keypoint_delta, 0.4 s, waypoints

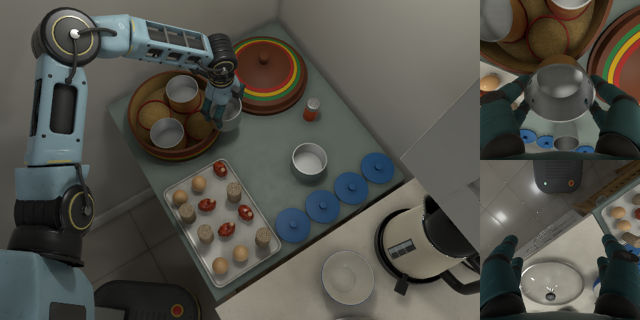R -40 800 -74, 0 100 0, 8 0 100, 112, tips 19 -66 131, 19 66 131, -19 66 131, -19 -66 131. L -42 914 525, 1 100 1, 54 -1 84, 77, tips 19 47 131, 19 -47 131, -19 -48 131, -19 46 131. Base. Camera 1898, 0 93 38, 100 0 0

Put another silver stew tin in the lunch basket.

R499500501500499500500499500 L431499514465501495531498499t499487500i500521499m500523499r500479499 B500500500
